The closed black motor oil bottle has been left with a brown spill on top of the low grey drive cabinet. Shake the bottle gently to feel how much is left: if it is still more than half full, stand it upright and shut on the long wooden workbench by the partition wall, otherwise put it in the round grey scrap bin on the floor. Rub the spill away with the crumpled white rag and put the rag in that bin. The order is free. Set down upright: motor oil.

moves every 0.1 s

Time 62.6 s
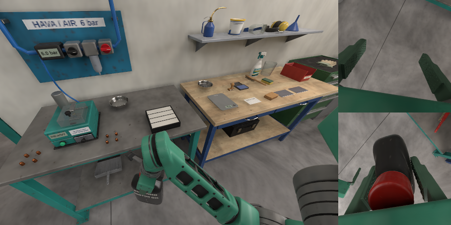C540 R477630302474596505520500598057e568617264 L464685240457586525581525554104e529626138 E435540

B448450502
B449451503
B451452503
B453454503
B456457502
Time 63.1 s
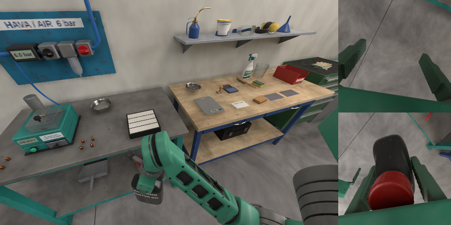C539 R478630302475597505520500598057e567617264 L464685241457587525581525554104e528626138 E435540

B458459502
B460462502
B463464502
B465466501
B468469501
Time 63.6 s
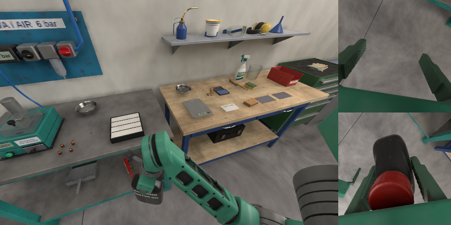C539 R478630302474597505520500598057e568617264 L464685240457587525581525554104e529626138 E435540

B470472501
B473475502
B477477501
B480480501
B483483501
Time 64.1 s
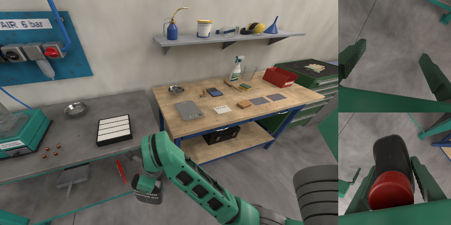C539 R478630302474597505520500598057e567617264 L464685241457587525581525554104e529626138 E435540

B486487501
B489490501
B492493500
B496495500
hold
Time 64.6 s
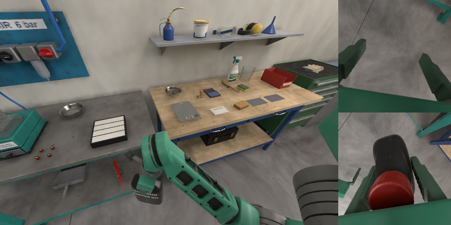C539 R478630302474597505520500598057e567617264 L464685241457587525581525554104e529626138 E435540

hold
hold
hold
hold
hold
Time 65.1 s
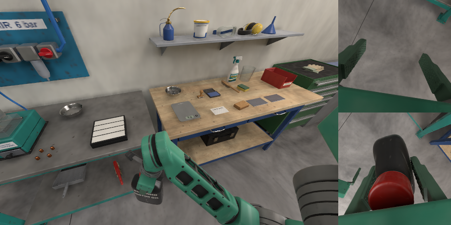C539 R478630302474597505520500598057e568617264 L464685241457587525581525554104e529626138 E435540

hold
R503496508500502500500
R508495517500505500500
R516492535500509500500
R522489549500513500500
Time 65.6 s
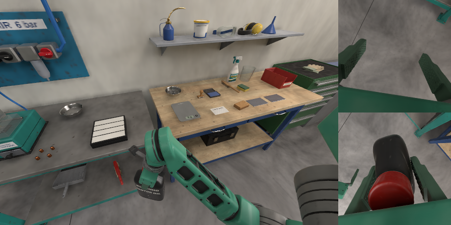C539 R479629306475597506523500597057e567616265 L464685240457587525581525554104e529626138 E435540

R528487560501516500500
R530485564501517500500
R533485565501517500500
R534486565501516500500
R535486563501516500500
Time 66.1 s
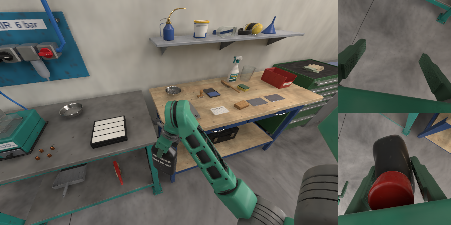C539 R495624337477597512549501587057e564612270 L464685241457586525581525554104e529626138 E435540

R536487563501516500500e490494526
R537487563501515500500e491494528
R539489563501515500500e493493530
R540489562501514500500
R542491561501514500500
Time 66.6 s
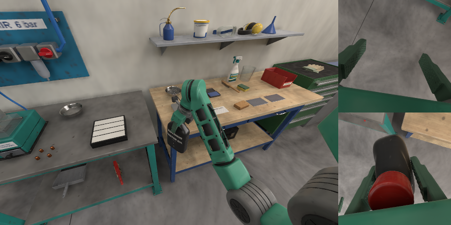C539 R513619366481596518569501572057e560609284 L464685241457586525581525554104e529626138 E435540

R543492559501513500500
R545492557500513499500
R547492556500512499500
R549492555500512499500
R550493552501511500500
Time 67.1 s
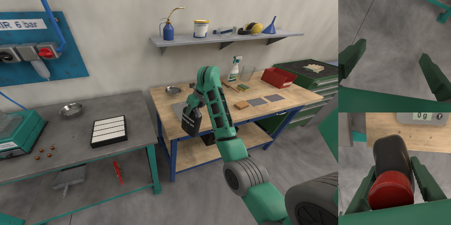C539 R534616392485597521582501557057e562604300 L464685241457586525581525554104e529626138 E435540

R553493550501511500500
R555493548501511500500
R557492546501511500500
R559493544501511500500
R559493541501510499500
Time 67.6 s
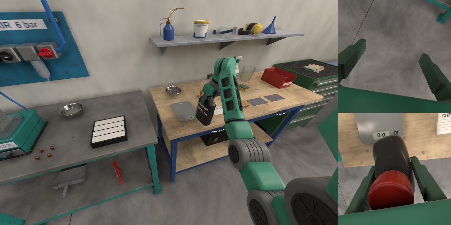C539 R560615414488596524591501541057e569597316 L464685240457587525581525554104e529626138 E435540

R552495541500509499500
R542496543500508499500
R521500546
R503504547501503500500
R491512541
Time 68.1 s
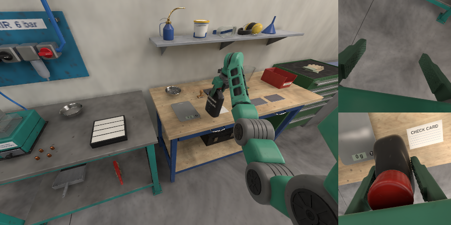C539 R577615435492597524595500531058e575586331 L464685240457587525581525554104e529626138 E435540

R489517531
R492520519
R495519510
R496510504
hold
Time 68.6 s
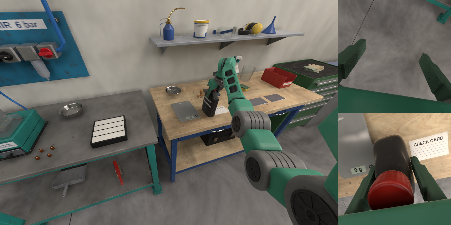C540 R575624443492597525595500530057e575583335 L464685240457587525581525554104e529626138 E435540

hold
hold
hold
hold
hold
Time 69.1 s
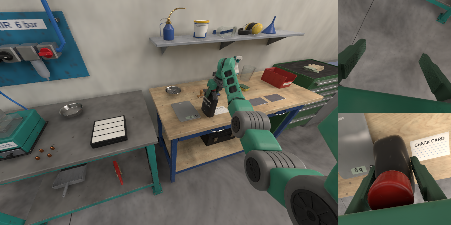C540 R574624443492597525595500531057e574583335 L464685240457587525581525554104e529626138 E435540

R500497502
hold
hold
R500496501
hold
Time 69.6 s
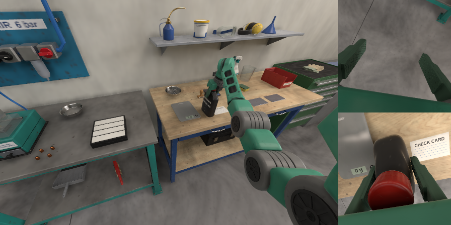C540 R574624443492597525595500531057e574583336 L464685240457587525581525554104e529626138 E435540

hold
R500498501
R500500501
R500502501
R500503501
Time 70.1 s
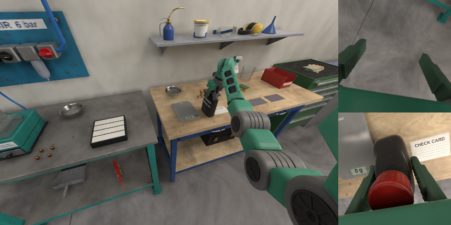C540 R574625444492597525595500531057e574584336 L464685240457587525581525554104e529626138 E435540

R500503501
R500502500
R500502500
R500503501
R500505501
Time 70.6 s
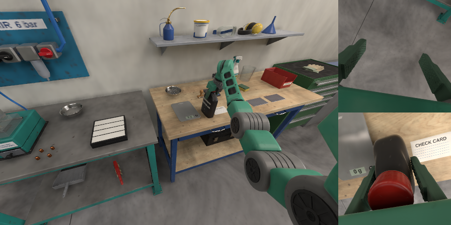C539 R574627444492597525595500531057e574585335 L464685240457587525581525554104e529626138 E435540

R500497500
hold
hold
hold
hold
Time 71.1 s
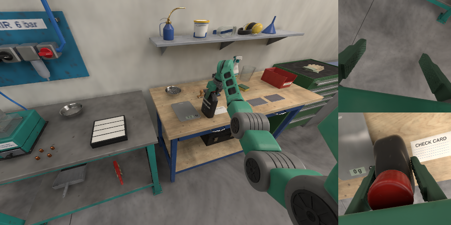C539 R574627443492597525595500531057e574585335 L464685240457587525581525554104e529626138 E435540

hold
R500499501500500500529
hold
hold
hold
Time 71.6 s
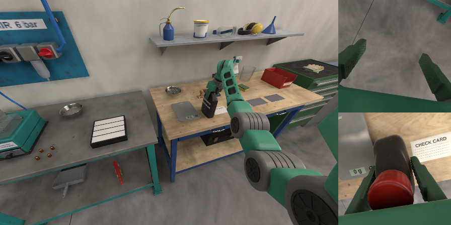C539 R574627444492597525595500531057e574585335 L464685241457587525581525554104e529626138 E435540

hold
hold
hold
hold
hold
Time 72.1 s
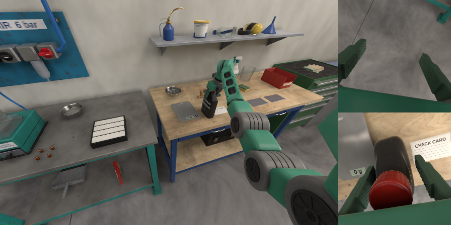C539 R574626444492596525595500531073e574584335 L464685241457586525581525554104e529626138 E435540

hold
hold
R502497496
R504492490
R507484480
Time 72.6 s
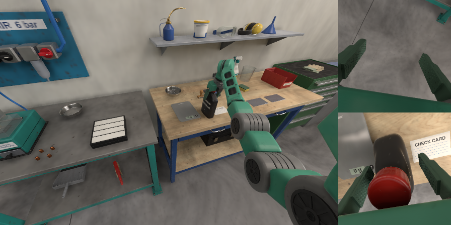C539 R574625442492597525595500531087e574586334 L464685241457586525580525554104e529626138 E435540

R509479471
R511477464
R513478459
R516483453
R518487448
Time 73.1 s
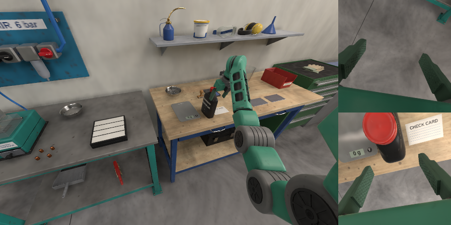C539 R580616426492596526595500530087e576593323 L464685241456587525580525554104e529626138 E435540

R518491445
R517492448
R513494460
R509496473
R504498487
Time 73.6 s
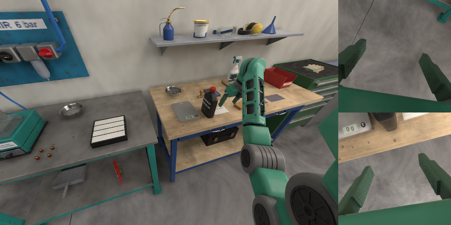C539 R587612405492596526595500531087e578600308 L464685240457587525580525554104e529626138 E435540

hold
R501500499
hold
hold
hold
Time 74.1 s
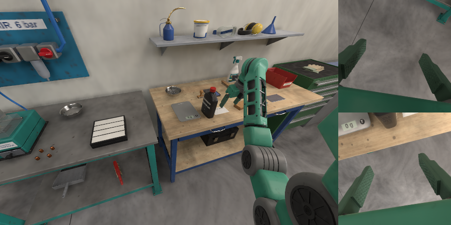C539 R587612403492597525595500531087e578599308 L464685241457586525581525554104e529626138 E435540

hold
R500501499
hold
hold
hold
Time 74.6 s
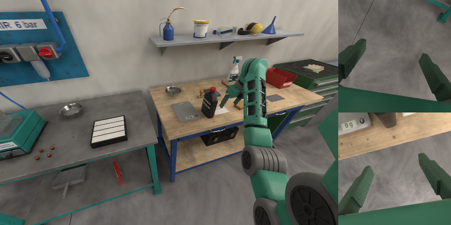C539 R587612403492597525595500531087e578600307 L464685241457587525581525554104e529626138 E435540

hold
hold
hold
hold
hold
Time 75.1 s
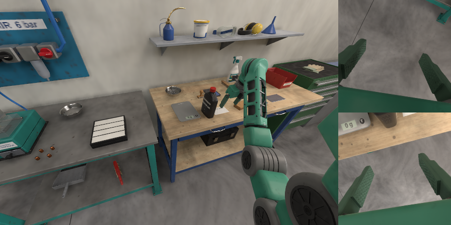C539 R587612403492597525595500531087e578600307 L464685241457586525581525554104e529626138 E435540

hold
hold
hold
hold
hold
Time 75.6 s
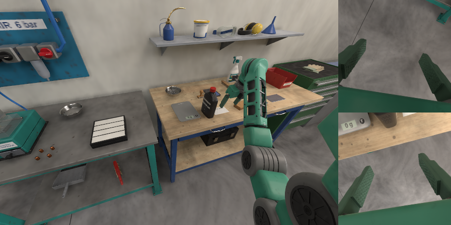C539 R587612403492597525595500531087e578600307 L464685241457586525581525554104e529626138 E435540

hold
hold
hold
hold
hold
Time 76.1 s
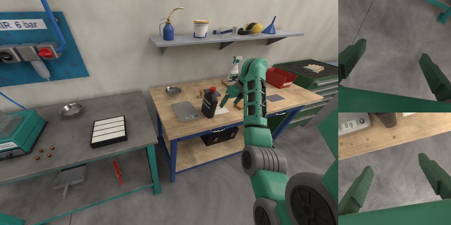C539 R587612403492597525595500531087e578600307 L464685241457586525581525554104e529626138 E435540

done
